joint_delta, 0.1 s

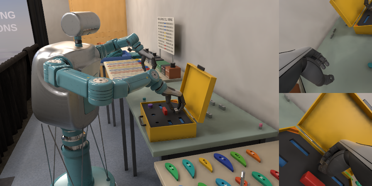R joints 94 33 -88 97 48 -57 55, 628 -84 881, 13 6 -99, 93 35 15, 9, tips 15 33 124, 21 57 125, 4 58 126. L joints 111 90 -82 139 75 -77 51, 423 334 982, 0 0 -100, -100 0 0, 30, tips 15 -24 124, 21 -69 125, 4 -69 125. Torso joints 212. Base. Camera 684 -1172 1347, -20 92 -33, 98 20 -5

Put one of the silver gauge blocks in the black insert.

R518473499450579476447491t501513495i500491497m500496498 L500500500500500500500499t500500500i500500500m500500500
